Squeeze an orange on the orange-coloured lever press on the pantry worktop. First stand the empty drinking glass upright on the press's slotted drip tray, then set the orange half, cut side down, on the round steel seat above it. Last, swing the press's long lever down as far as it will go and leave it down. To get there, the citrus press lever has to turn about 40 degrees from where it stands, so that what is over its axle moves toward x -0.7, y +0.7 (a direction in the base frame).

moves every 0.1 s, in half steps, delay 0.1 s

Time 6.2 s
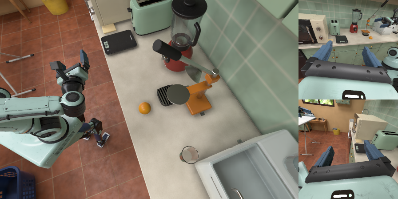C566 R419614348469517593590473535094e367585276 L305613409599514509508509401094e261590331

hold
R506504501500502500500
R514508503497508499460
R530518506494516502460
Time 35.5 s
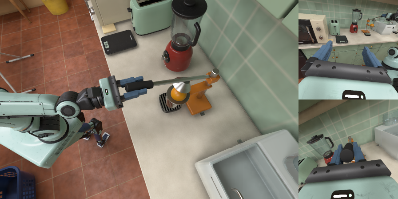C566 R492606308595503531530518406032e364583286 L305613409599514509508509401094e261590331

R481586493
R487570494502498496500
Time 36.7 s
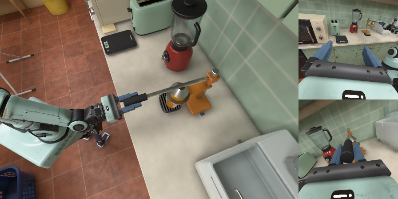C566 R487624307594496533534519408032e372582289 L305613409599514509508509401094e261590331

R503506501
hold
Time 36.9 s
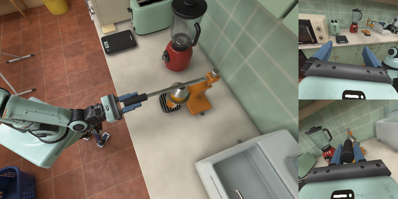C566 R487624307594496533534519408032e372582289 L305613409599514509508509401094e261590331

hold
R503508501
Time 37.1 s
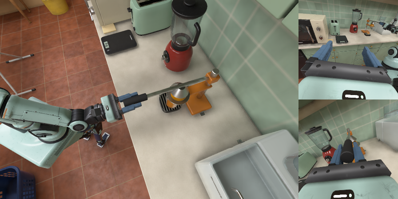C566 R487624307594496533534519408032e372582289 L305614409599514509508509401094e261590331

hold
hold
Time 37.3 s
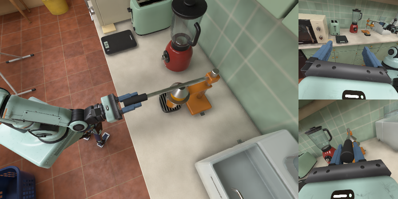C566 R487625307594496533534519408032e372582289 L305613409599514509508509401094e261590331

hold
hold
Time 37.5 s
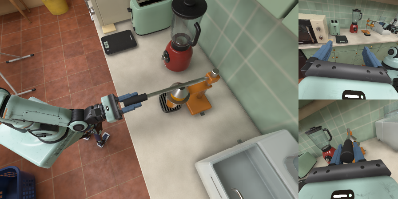C566 R487625307594496533534519408032e372582289 L305613409599514509508509401094e261590331

hold
hold
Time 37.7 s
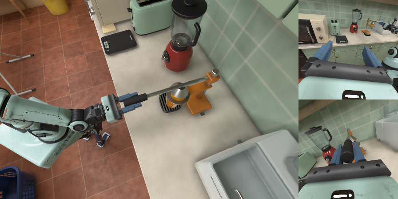C566 R487625307594496533534519408032e372582289 L305613409599514509508509401094e261590331

hold
hold
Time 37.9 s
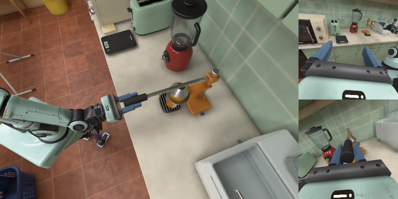C566 R487625307594496533534519408032e372582289 L305613409599514509508509401094e261590331

hold
R503508501
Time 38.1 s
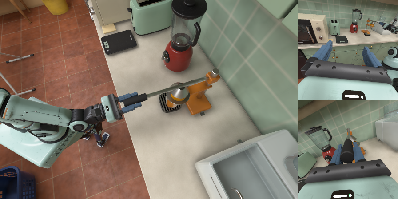C566 R487625307594496533534519408032e372582289 L305613409599514509508509401094e261590331

hold
hold
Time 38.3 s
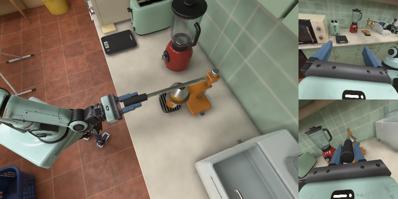C566 R487625307594496533534519408032e372582289 L305613409599514509508509401094e261590331

hold
hold
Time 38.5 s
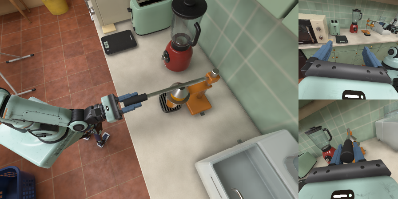C566 R487625307594496533534519408032e372582289 L305613409599514509508509401094e261590331

hold
hold
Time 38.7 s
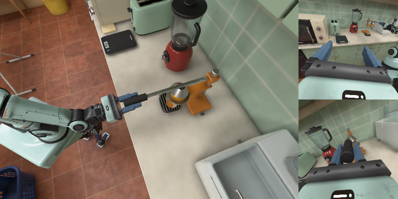C566 R487625307594496533534519408032e372582289 L305613409599514509508509401094e261590331

R503510501
hold
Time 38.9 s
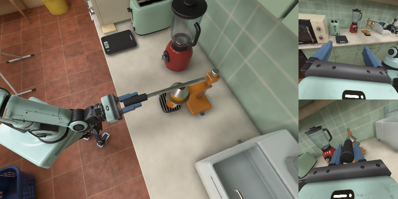C566 R487625307594496533534519408032e372582289 L305613409599514509508509401094e261590331

hold
hold
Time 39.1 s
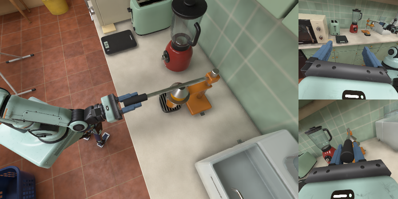C566 R487625307594496533534519408032e372582289 L305613409599514509508509401094e261590331

hold
hold
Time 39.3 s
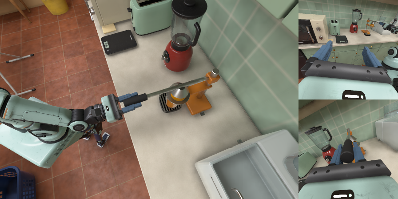C566 R487625307594496533534519408032e372582289 L305614409599514509508509401094e261590331

hold
hold
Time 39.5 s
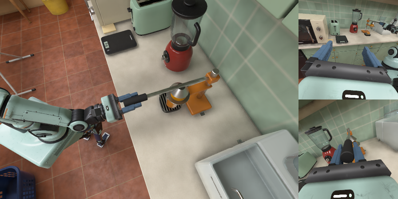C566 R487625307594496533534519408032e372582289 L305614409599514509508509401094e261590331

R503510501500500500533
hold
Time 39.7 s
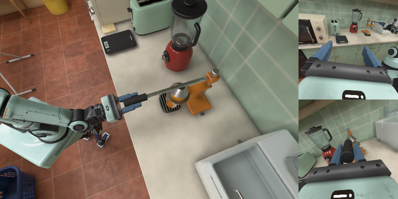C566 R487625307594496533534519408037e373582289 L305614409599514509508509401094e261590331

hold
R500498500500500500500
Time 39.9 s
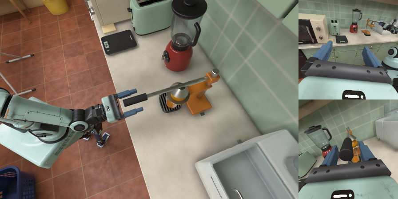C566 R488626307594496534534519408065e373582289 L305613409599514509508509401094e261590331

R495494496
R488486493
